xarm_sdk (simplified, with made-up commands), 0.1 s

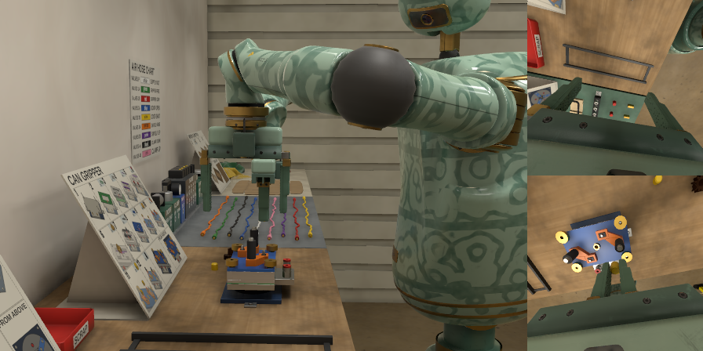R 418 -54 158, 1 0 -100, 4 -100 0, 15. L 423 254 233, 1 2 -100, -100 -3 -1, 108. Base. Camera 324 1140 384, 8 -99 -12, -100 -8 0
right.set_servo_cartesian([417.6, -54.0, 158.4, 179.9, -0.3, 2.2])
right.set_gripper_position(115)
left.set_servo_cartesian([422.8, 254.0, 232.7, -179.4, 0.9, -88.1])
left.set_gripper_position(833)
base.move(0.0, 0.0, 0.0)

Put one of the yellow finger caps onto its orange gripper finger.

right.set_servo_cartesian([414.6, -9.9, 167.7, 180.1, -0.5, 2.2])
right.set_gripper_position(0)
left.set_servo_cartesian([422.7, 253.9, 232.7, -179.4, 0.8, -88.1])
